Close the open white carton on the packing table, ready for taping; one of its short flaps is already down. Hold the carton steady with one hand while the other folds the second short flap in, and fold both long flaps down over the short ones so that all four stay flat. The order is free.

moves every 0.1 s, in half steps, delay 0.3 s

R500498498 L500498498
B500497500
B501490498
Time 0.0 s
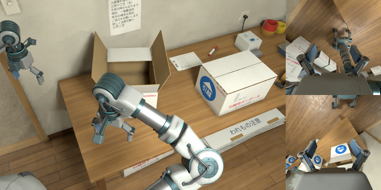C549 R487673360500600501403500526096e549657327 L399681426500600500597500475096e334661394

B503480497
B504470495
L516494494 B504460494
B505452492
R510498492 B506445491
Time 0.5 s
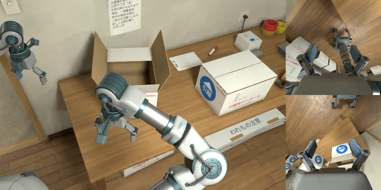C549 R491673359501600501404501527096e554657326 L404681425501600500597499475096e339661394

B507440490
B508436490
B508434489
B507433489
B507433489
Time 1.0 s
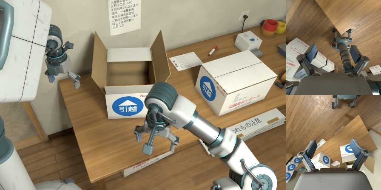C549 R524673351500600501405500530096e582658316 L439681421500600500596500471096e370660393

B508435489
B507438489
B506442490
B506448492
B506457493
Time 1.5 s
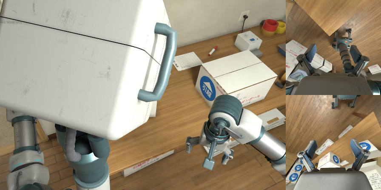C549 R562673341500600501406500534096e618657305 L480681414499600500595501467096e409661389

B504466494
B503475495
B502484497
hold
hold
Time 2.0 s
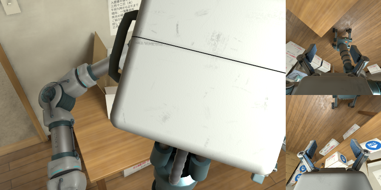C549 R588674333500600501407499536096e644657296 L508681408499600500594501465096e437661385

hold
B503500500
B509500500
B518501500
B528502501
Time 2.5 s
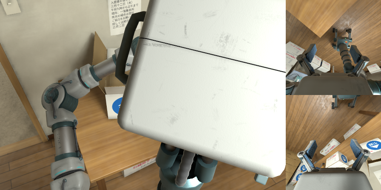C549 R589673333501600501407500537096e647656295 L509681408500600500593500464096e441661384

B537504501
B545505500
B552506500
B558507501
B562507501
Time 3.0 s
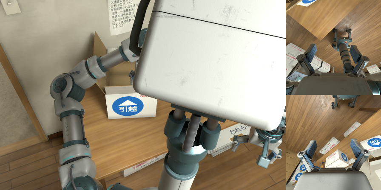C549 R594673346500600501407500537096e652657305 L514681421499600500593501464096e445661395

B566507500
B569507500
B570507501
B569507501
B567507501
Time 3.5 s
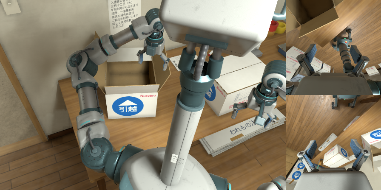C549 R602673378500600501407500536096e660657336 L522681454500600500594500465096e453661426

B564507501
B560506500
B554505500
B548505500
B540504501
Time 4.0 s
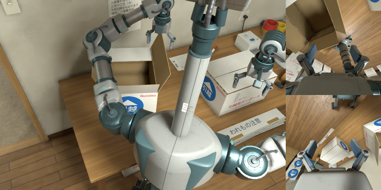C549 R612673414500600501407500536096e669657372 L531681489500600500594500465096e463661461

B532503501
B523503500
B513502500
hold
hold
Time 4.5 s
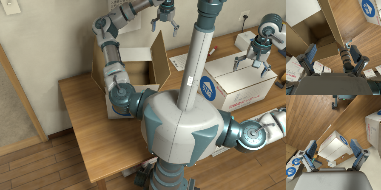C549 R618673436500600500407500536096e676657396 L537681511500600500594500465096e469661485

hold
hold
hold
hold
hold
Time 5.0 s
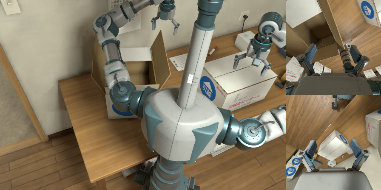C549 R618673437500600501407500536096e677657399 L537681512500600500594500465096e470661488

R482502498500504502494e496490502 L490508494500492500500e490498496
R464510502498510504482e490478504 L480522494500482502500e476492490
R446514505498516506500e484468506 L468534494498472504500e464490484
R434518507498520508479e480470516 L462540492498466504500e460488480
R428520509496522510500e478482528 L460544494498464502500e458488480
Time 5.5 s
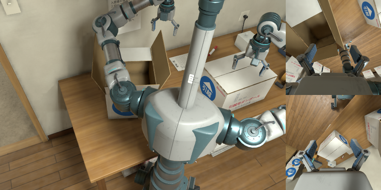C549 R616674438499600500408499538094e676656399 L536683512499600500595501469096e469661488

R428520509496520510485e476490536 L460546498498464502497e464500486
R428520507496520510500 L460548502496462504500e470514490
R428522507498522510485 L462548506496462504496
R430522507498522512500 L464546512498464504500
R430520507496522512486 L468544518498464504500
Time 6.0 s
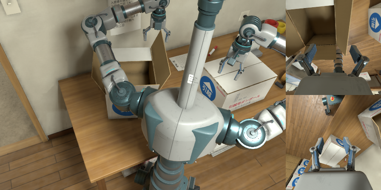C549 R598680440492600498416495554055e671649404 L526695511496600497600504501094e457658483

R430520507496522510500 L470544522498464504500
R430522509498520510486e468492536 L472542528498464504500
R430522507498520512500 L474542534498462504503
R430520507498522512485 L476540536500462504497
R432520507496522510500 L476538536498464504500
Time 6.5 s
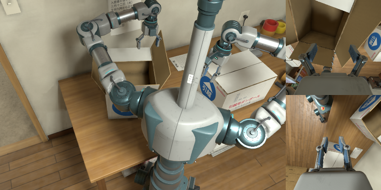C549 R579687443483599497430491570031e663647415 L517709517494600493593508535092e451664481

R432520507496522510486 L476536538498464504496
R430520507498522512500e460496530 L476534540500464504500
R430520507498520512500e460494528 L476532540500464506500
R430520507498520510500 L476530540498464506500
R432520507498522510500 L476528542498464504500
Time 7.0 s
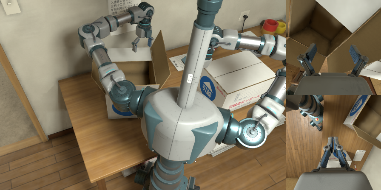C549 R560693446475597498446488583000e652645425 L510720527494599488575512565091e451669482

R432520507498522512500 L472530542500464504500
R430520507498522512500 L472526542500464504500
R430520507496522512500 L470524542500462504500
R432518507496522510500 L470522544500462504500
R432518507498520510500 L468520544498464504500
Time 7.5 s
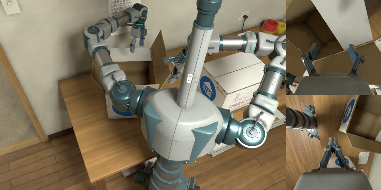C549 R541700448466594501464486592000e640643432 L503729540494598484548517586088e455673485

R430520507498520512500e442496519 L468518544498464504500
R430520507498522512500 L466516542500464504500
R432518507498522510500 L468514542500466506500
R444514505498518508500 L472510534500470504500
R460510502498512508500 L480506524500478504500
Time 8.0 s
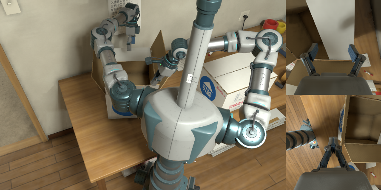C549 R523706451459591505484488598000e625642438 L494736553497598479515521597088e463677489

R478504500500508506500 L490500510502488502500
hold
hold
hold
R502496498 L502496496
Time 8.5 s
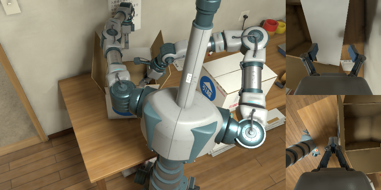C549 R511710453455589509497489599000e613641441 L487739560499598478494521597088e474681492

hold
R502494496
hold
R502494496
hold
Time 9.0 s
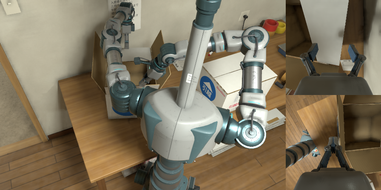C549 R511710453454588509497488599000e613641441 L488739560499598479494521598088e474680492

hold
hold
R502508494 L502510492
R502518490 L502524490
R502528488500498500500 L502538488
R506534488 L502542486
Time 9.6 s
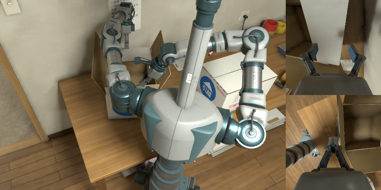C549 R511709452454588509497488599000e614641440 L488739560499598479494521598088e474680492

R508538488 L502536484
R508538490 L502522482
R506538494 L502512482
R504536498500498500500 L502510482e494500498
R504522500 L502504488500498500500
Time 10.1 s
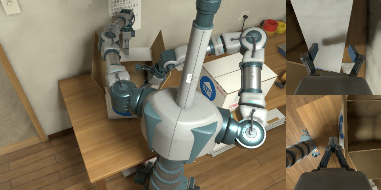C549 R512717451454588509496489599000e613643442 L488749558499598479494521598088e470685492

hold
R502498498
L502498496500500502494
hold
hold
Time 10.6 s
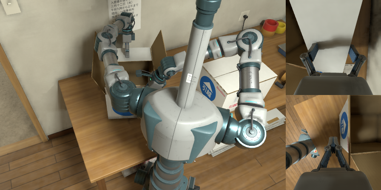C549 R513725450454588508495489599000e612646443 L488752556499598479494521598088e467684491

L502502494502500500500
hold
hold
R500496514
R498496534
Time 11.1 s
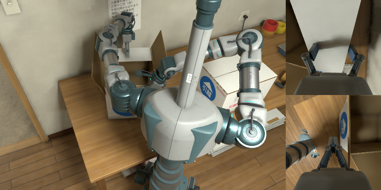C549 R513725451454589508496489599000e612646443 L488751556499598478493522597085e468684491

R497498552
R495498564
R495500570
R495500570
R497506570
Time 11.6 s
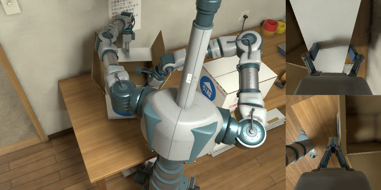C549 R513725457454589508496489599000e612649445 L488751556499598478493521597085e468684491

R497512568
R497522564
R495530560
R495540556
R496546550
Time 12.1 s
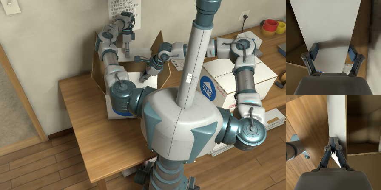C549 R511727477454589507495489599000e611660449 L488751556499598478493521597085e468684491

R498550538
R500550526
R500542516
R500532508
R500522504
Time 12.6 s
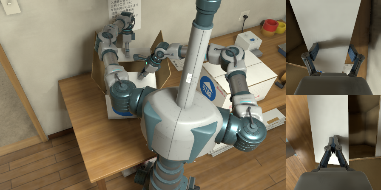C549 R510738492454589507495490599000e605673452 L488751556499598478493521597085e468684491

R500526504e484516502
hold
R502524504
R502510504502502498500
R506494506 L500498496
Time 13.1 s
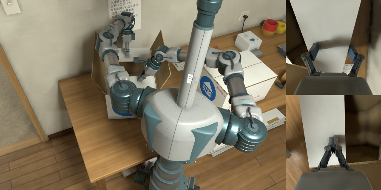C549 R510744494453588508495489599000e603677453 L488751556499598479493521598085e468684491

R512468506502500500500 L498478502504500498500
R518442500502500502500 L494452506508500496500
R524428494504500504500 L488426486512498494500
R530430494 L482414456514498492500
R494512494500500498500 L506514500498502502500
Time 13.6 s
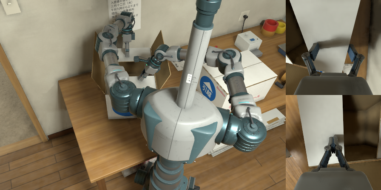C549 R511742496454588508496488599000e604675452 L488750557499598479494521598082e467684491

R480542496498500498500
hold
hold
hold
R502480492 L498472484504498498500
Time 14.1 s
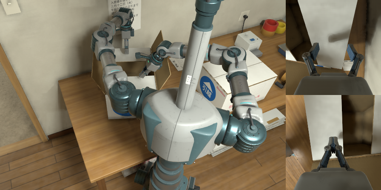C549 R512737495453588509496488599000e607673452 L488746556501598482494518598083e465682490

R506466498 L498452480506498496500
R510448498502500502500 L492430460510498494500
R516438496 L487420438512498492485
R524436494502500502500 L483422424512498490500
R530438494502502504500 L483432416512496490470
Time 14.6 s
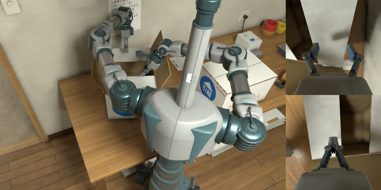C549 R512733495453588509496488599000e607670452 L487741555502599484494516599083e459679487

R538444496 L481444410512496490500
R546446496500500502500 L479452406510498490478
R550452494502500502500 L475462402510498490500
R554458493 L469468404510498490477
R558464495500500502500 L455470410510498490500
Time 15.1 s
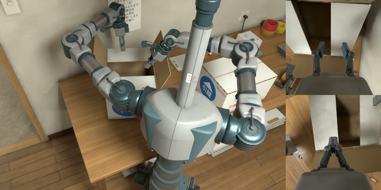C549 R519717494451586511497485599000e616663449 L483723536511599498492503600053e433674470

R560468495500500502500e548494482 L441470419510496490480
R562476495502500502500e546496482 L429466433510496490500
R564484497e544500482 L420458449512498492487
R566494499500500502500 L412456465512498492500e479540430
R566504501500500502500 L406458477510498490500e487536448
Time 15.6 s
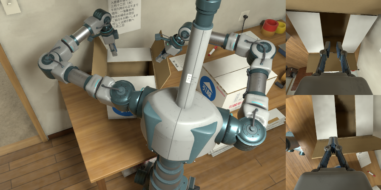C549 R534706494449585513498484599000e630659444 L472714512520597510489492599013e415682445

R558514501502500502500 L406466489510498490500e492530456
R550522502 L408480499510498492500e496524468
R538528502500500502500 L420502509510498494500e498518476
R528538500 L438526521510498494500
R514544498502502500500 L464552532510498494500
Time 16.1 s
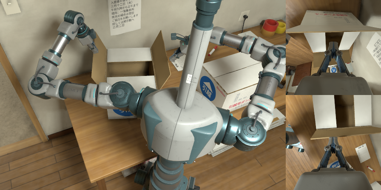C549 R551706494448584514498482598000e644661438 L449704503529593522486482597000e409692426

R502548498502502502500 L484570536512496494500
R492542496 L498568532512496494500
R490534494 L504554524508498496500
R494516496 L506528512506498498500
hold
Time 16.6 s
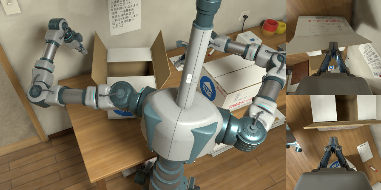C549 R556717495446583515499481598000e649667437 L435714510534589531482474595000e408697419

hold
hold
L500498498
hold
L500496496
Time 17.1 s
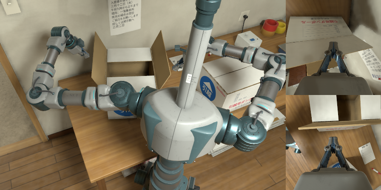C549 R555722494446583515500482598000e648669438 L436722513536586535480470593000e408698417

hold
hold
hold
R482498496 L518498502500502500500e502502516
R462498496 L538498506498502502500
R444498495 L558498507498502502500
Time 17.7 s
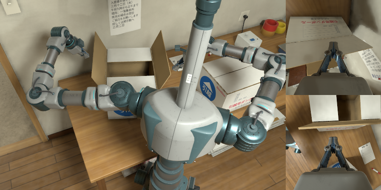C549 R555722494446583515500482598000e648669438 L436722513536586535480470593000e408698417

R430496493 L572498505500502500500
R424496491502500502500 L576496503
R424498491 L578498503
R426506491 L578506503e504490530
R428516491e430498525 L576514503
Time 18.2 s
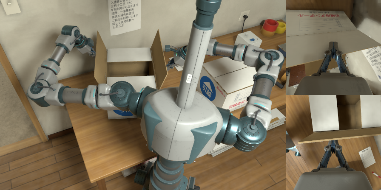C549 R541722494446583515499482598000e640668442 L449722515536587534482471594000e408696421

R432526493 L572522503
R436532491 L566532501
R442544491 L560544501
R450552492 L552550501
R464552492 L540552500
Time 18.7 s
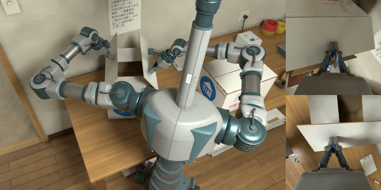C549 R521727492446583516499481598000e624667448 L469727517536587534482471594000e410692429

R476548494 L528548500
R486540494 L518540498
R492530496 L510530498
R496524496 L506522498
R494530496 L504516500
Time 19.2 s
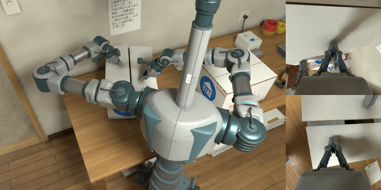C549 R511741491446583516499481598000e612674452 L480741517536587534482471594000e411689436

L500512500
L500510500498500500500
R494530496
hold
R494526496496500498509 L498506500498500500514
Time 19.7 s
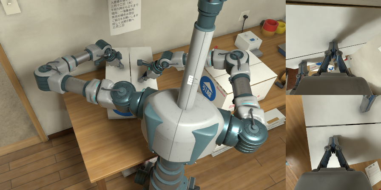C549 R510742491445582517500479598000e611676452 L482744517536586535482470594000e412688437

R496510494 L496490500498500500508
R498490492496500498516 L492468498498500500523
R504458486 L482438492
R512428476500500500540 L474418484500500500540e494512476
R526416468 L464416476500500500536
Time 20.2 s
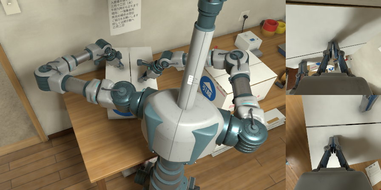C549 R510742491445582516500480598003e610676452 L481743517536587534482471594006e412688437

R534424462500500500540 L458422472500500500540
R534428460498498500533 L454428472500500500529
R532430462498498500529 L452432474500500500534
R526442466 L458444478
R520456474500500500500e516470486 L468456484
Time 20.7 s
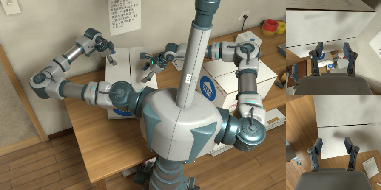C549 R515725484446582517500481598077e617665449 L472724513536587534482470594070e410692430

R512476486 L482474492
R504490494
L500498498
hold
hold
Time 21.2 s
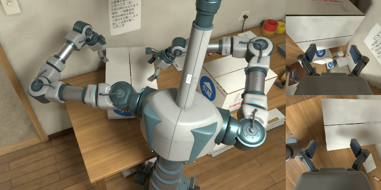C549 R520714478446582516500481598096e625655445 L463713510536587534482470594096e409694425

hold
L502496496
hold
R500498496
hold
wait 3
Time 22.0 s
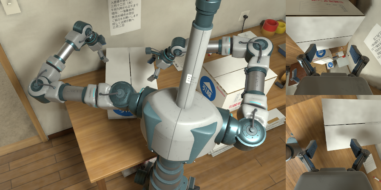C549 R520714478446582516500481598096e625655445 L463713510536587534482471594096e409694425

hold
hold
hold
hold
hold
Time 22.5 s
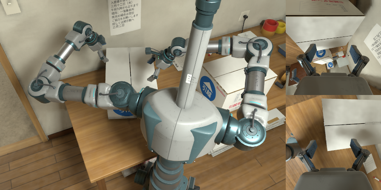C549 R520714478446582516500481598096e625655445 L463713510536587534482471594096e409694425

hold
hold
hold
hold
hold
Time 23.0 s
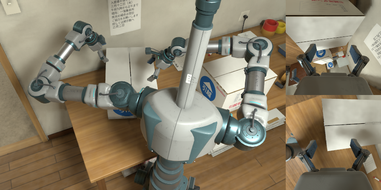C549 R520714478446582516500481598096e625655445 L463713510536587534482471594096e409694425

done
